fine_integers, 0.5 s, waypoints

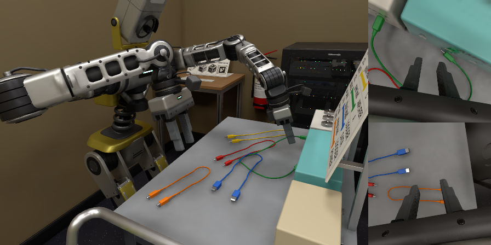R 414 -262 1028, 29 0 -96, 0 -100 0, 36. L 605 93 933, 36 10 -93, 24 -97 -1, 27. Base. Camera 701 -727 1292, -49 79 -37, 86 51 -3
41352,-26237,102771,-31034,-26,-4669,3627,60488,9294,93335,-30042,-3554,-5857,2679,0,0,0

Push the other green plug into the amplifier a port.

41389,-26225,102706,-31034,-14,-4676,3627,58772,2435,93335,-29195,-5590,-6735,3079,0,-1,-4
